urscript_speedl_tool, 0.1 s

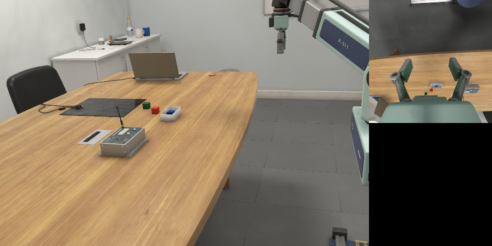R 364 263 1512, 0 100 0, -31 0 -95, 83. Base. Camera 551, -2 34 94, 100 7 0

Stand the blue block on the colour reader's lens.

speedl(in_tool([-0.226, 0.022, 0.075, 0.00, 0.00, 0.00]), a=5)
rq_move(48)
set_base([0.000, 0.000, 0.00])
